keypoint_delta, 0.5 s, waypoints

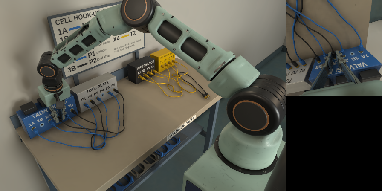R -373 564 712, -21 95 23, -72 1 -69, 13. Base. Camera 620, -2 55 83, 100 4 0

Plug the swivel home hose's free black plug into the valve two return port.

R493501509485498494504498513 B500500500
